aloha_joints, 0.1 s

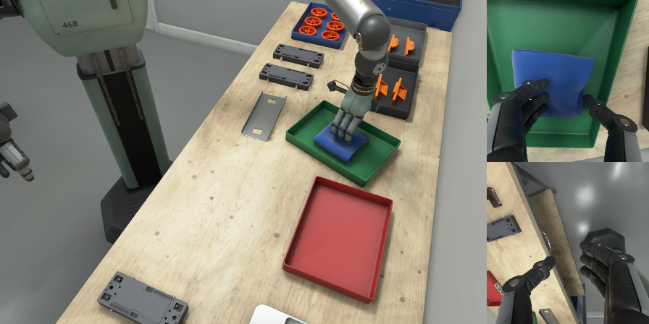R joints 135 48 -124 124 -67 18 -49, 477 -219 205, 13 9 -99, -83 -53 -16, 38, tips 0 -29 145, 23 27 146, 0 27 147, -23 27 147. L joints 110 66 -129 70 -73 13 28, 503 606 46, -1 2 -100, -43 90 2, 54, tips 0 34 145, 23 -38 146, 0 -38 147, -23 -39 146. Torso joints 780. Camera 1077 46 775, -60 23 -77, 37 93 0
[1.911, 1.151, -2.258, 1.215, -1.270, 0.235, 0.496, 0.42, 0.000, 0.034, 0.145, 0.023, -0.038, 0.146, 0.000, -0.038, 0.147, -0.023, -0.039, 0.146, 2.352, 0.837, -2.169, 2.159, -1.169, 0.322, -0.861, 0.30, 0.000, -0.029, 0.145, 0.023, 0.027, 0.146, 0.000, 0.027, 0.147, -0.023, 0.027, 0.147, 0.780]

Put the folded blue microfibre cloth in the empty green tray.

[1.969, 1.124, -2.248, 1.259, -1.358, 0.174, 0.542, 0.38, 0.000, 0.033, 0.145, 0.023, -0.035, 0.146, 0.000, -0.035, 0.147, -0.023, -0.036, 0.147, 2.351, 0.838, -2.170, 2.159, -1.169, 0.322, -0.861, 0.30, 0.000, -0.029, 0.145, 0.023, 0.027, 0.146, 0.000, 0.027, 0.147, -0.023, 0.027, 0.146, 0.780]
